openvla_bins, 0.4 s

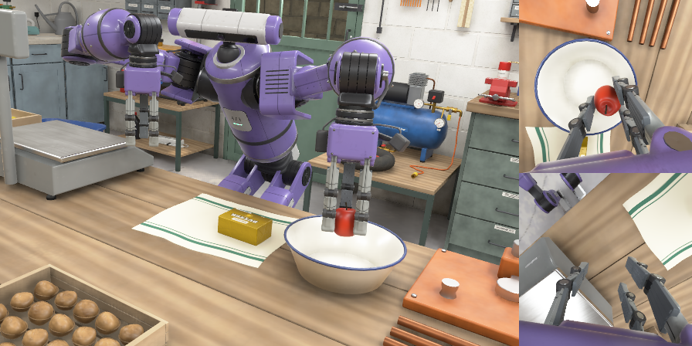R -284 -94 1230, -7 95 31, 16 32 -93, 65. L 149 79 881, -6 98 17, -18 16 -97, 38. Camera 1264, 7 -95 -31

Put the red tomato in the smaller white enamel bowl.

128 128 128 128 128 128 130 130 134 127 127 129 128 70
